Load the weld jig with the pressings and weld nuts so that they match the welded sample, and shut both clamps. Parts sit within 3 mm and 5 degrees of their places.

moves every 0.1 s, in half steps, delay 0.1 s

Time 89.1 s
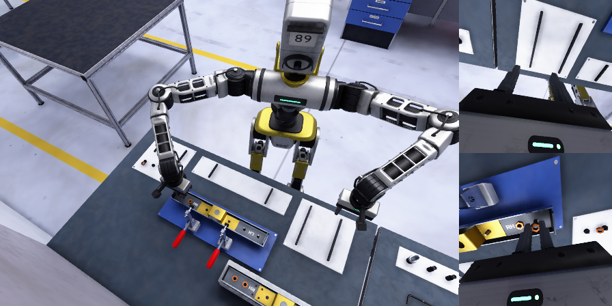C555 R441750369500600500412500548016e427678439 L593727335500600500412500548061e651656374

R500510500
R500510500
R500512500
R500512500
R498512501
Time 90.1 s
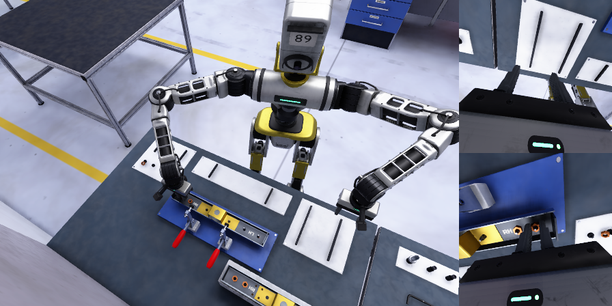C555 R440755369500600500412501548016e428680438 L593727335500600500412500548061e651656374

hold
hold
hold
R498500501501500502515
R498500501501500502507
R501500497500500500500
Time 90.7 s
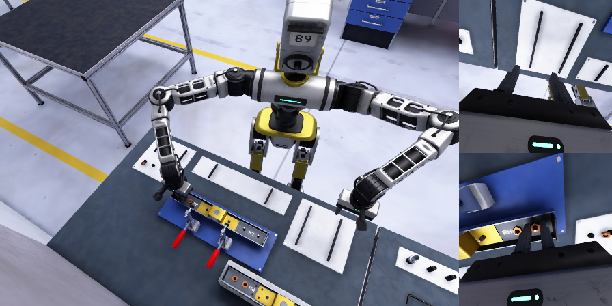C555 R440755369500600500412500548031e428680438 L593727335500600500412500548061e651656374

hold
R500498500
R500492500
R500482500
R500470500
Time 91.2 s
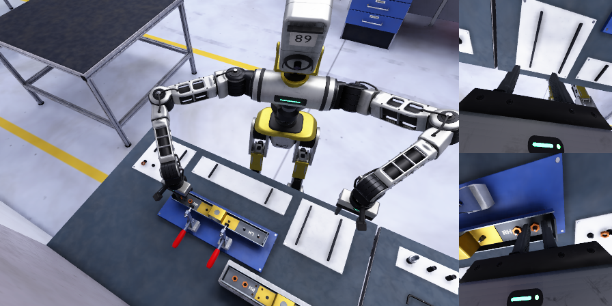C555 R440754369500600500412500548023e428680438 L593727335501600500412500548061e651656374

R500462500
R500460500e500480506
R501466502
R500476500
R500488500
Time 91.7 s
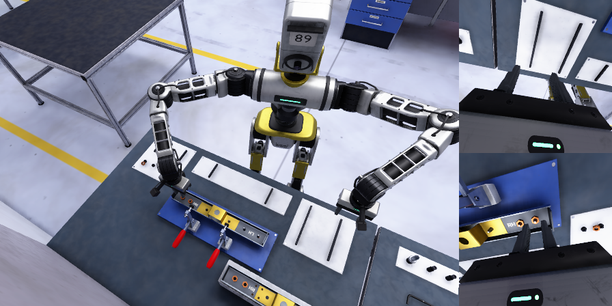C555 R440745369500600500412500548023e427676439 L593727335500600500412500548061e651656374

R499494498
hold
hold
R500500500
R499500503500498500500
R497500505500494500500
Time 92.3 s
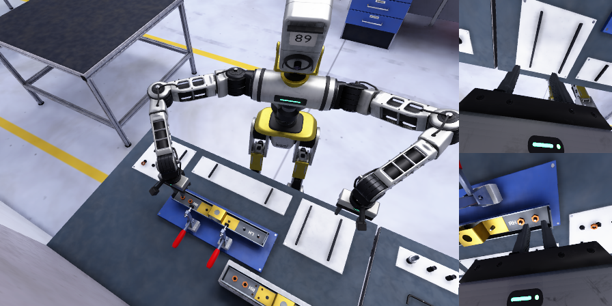C555 R440743369500600500412500548023e427676439 L593727335500600500412500548061e651656374

R496500512500488500500
R492500521500480500500
R489500531500474500500
R487500536500466500500
R483502539501464502500
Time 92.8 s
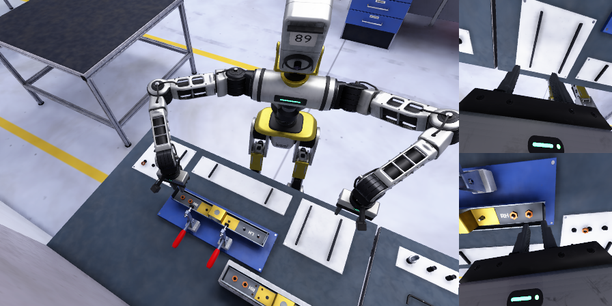C555 R438744375500600500405500532023e426676444 L593727335500600500412500548061e651656374

R482504542499462503500
R481504544499462504500
R476504544500464506500
R476508542500464506500
R474512542499464509500
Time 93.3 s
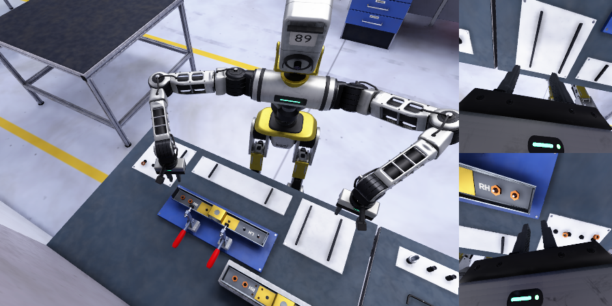C555 R433744386496600499400496498023e425678456 L593727335500600500412500548061e651656374

R472512543497464509500
R472512543497464511500
R472512543497464511500
R472514543497464511500
R470512544497464511500
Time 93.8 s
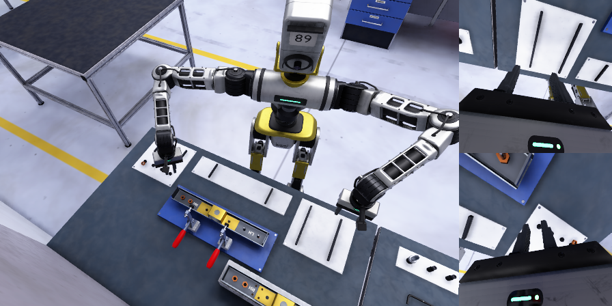C555 R425748397488599493407486465023e426679470 L593727335500600500412500548061e651656374

R470510544497466509500
R472510543497466509500
R472512543497464511500e523510556
R471522535497468511500e519512544
R474540517498478507500
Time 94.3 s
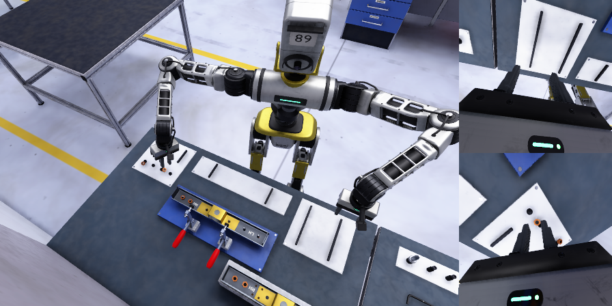C555 R418751409481597486425476438023e430681485 L593727335500600500412500548061e651656374

R478550505499488503500
R487542498
R495526497
hold
hold
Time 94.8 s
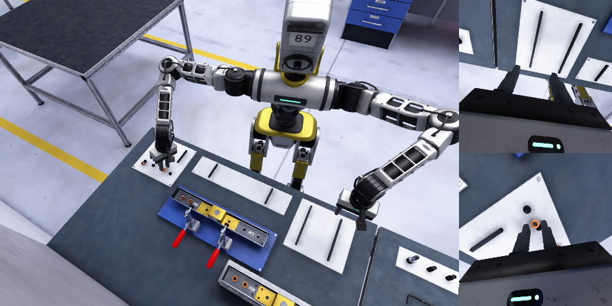C555 R414761410481597483431474432023e430681486 L593727335500600500412500548061e651656374

hold
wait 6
R499502498
R501504497501498502500
R502508499
R502510499502498499500
